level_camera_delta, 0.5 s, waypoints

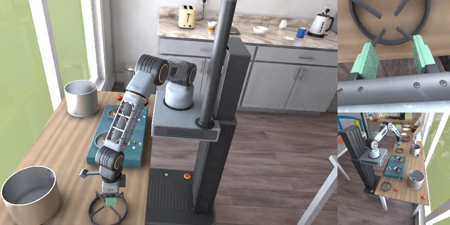R -148 793 589, 0 100 0, -8 0 100, 58. Base. Camera 892, 4 57 82, 100 -8 0

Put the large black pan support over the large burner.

R480522496500503500500
